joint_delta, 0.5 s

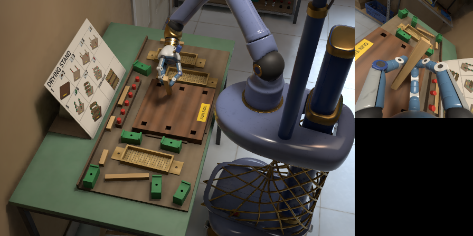R joints 37 44 21 107 40 71 -54, 439 64 157, -17 87 -47, 98 19 -1, 13, tips 0 -23 147, 8 7 143, -8 7 143. Torso joints 530. Base. Camera -87 1312 1420, 24 -63 -74, -93 -36 0

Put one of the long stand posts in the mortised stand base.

R450649590425617523490487t500522489i501486496m499486496 B500500500
